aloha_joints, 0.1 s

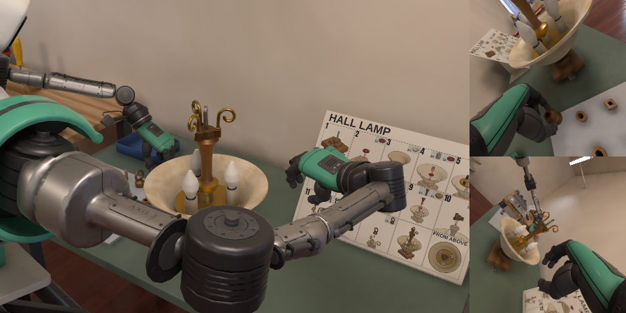R joints 82 83 -81 85 160 -69 -109, 491 -340 992, 34 47 -81, 0 87 50, 28, tips 15 25 124, 24 68 125, 6 69 125, -10 40 66, -21 39 60. L joints 79 51 -90 88 106 -47 -48, 529 155 809, 0 0 -100, -30 95 0, 16, tips 15 -24 124, 15 -68 125, 6 -44 67, -10 -40 59, -21 -40 54. Torso joints 239. Base. Camera -200 -813 1504, 64 61 -47, 69 -72 1
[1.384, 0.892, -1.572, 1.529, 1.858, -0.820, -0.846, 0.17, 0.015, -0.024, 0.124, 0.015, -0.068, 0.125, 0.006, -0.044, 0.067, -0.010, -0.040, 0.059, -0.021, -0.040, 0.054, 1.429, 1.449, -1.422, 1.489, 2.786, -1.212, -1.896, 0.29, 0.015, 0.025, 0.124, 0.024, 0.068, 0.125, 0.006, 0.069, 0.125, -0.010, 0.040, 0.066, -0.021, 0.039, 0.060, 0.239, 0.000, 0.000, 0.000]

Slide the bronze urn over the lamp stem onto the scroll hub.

[1.521, 0.909, -1.601, 1.631, 1.854, -0.873, -0.709, 0.02, 0.016, -0.035, 0.122, 0.016, -0.056, 0.122, 0.006, -0.044, 0.065, -0.010, -0.041, 0.057, -0.021, -0.041, 0.052, 1.430, 1.450, -1.421, 1.490, 2.786, -1.213, -1.894, 0.30, 0.015, 0.025, 0.124, 0.024, 0.067, 0.125, 0.006, 0.069, 0.125, -0.010, 0.040, 0.066, -0.021, 0.039, 0.060, 0.238, 0.000, 0.000, 0.000]
